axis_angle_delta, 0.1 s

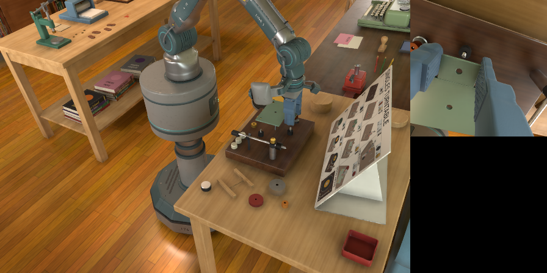R 512 -338 117, 0 0 -100, -30 -95 0, 43. Base. Camera 540 -1332 876, -25 73 -63, 97 24 -10

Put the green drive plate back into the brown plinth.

position: 0.0 -0.1 -0.8; rotation: -0.59 0.15 -0.79 0.4; gripper: 3.5
base: 0.0 0.0 0.0
